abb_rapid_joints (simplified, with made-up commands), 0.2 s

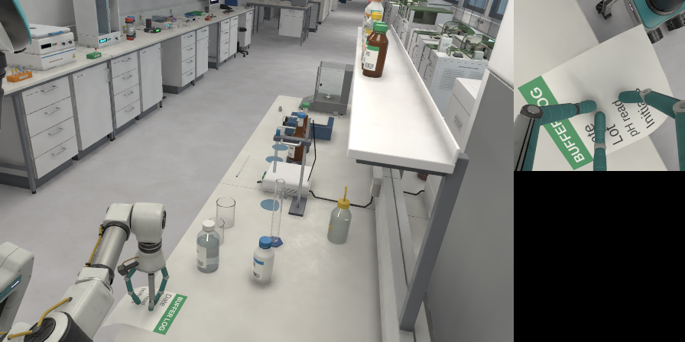R joints 130 7 -79 108 116 -95 -16, 470 149 13, -5 0 -100, -50 87 3, 24, tips 0 -11 200, 31 18 199, -7 5 200. Torso joints 132. Base. Camera 889 -651 890, -16 88 -45, 97 21 7
MoveAbsJ [129.5,6.8,-79.2,107.7,116.4,-94.9,-15.6], v10, fine, tool0;
g_MoveTo 24.2;
Set_thumb [0.0,-11.1,199.7];
Set_index [30.7,17.8,199.2];
Set_middle [-7.2,5.1,200.2];
Set_torso [131.8];
Set_base [0.0,0.0,0.0];

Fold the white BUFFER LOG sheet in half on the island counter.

MoveAbsJ [129.4,6.6,-79.3,107.9,116.7,-95.0,-15.8], v20, fine, tool0;
g_MoveTo 28.2;
Set_thumb [0.0,-10.9,199.8];
Set_index [30.8,17.4,199.2];
Set_middle [-12.2,9.1,200.2];
Set_base [0.2,0.1,0.0];
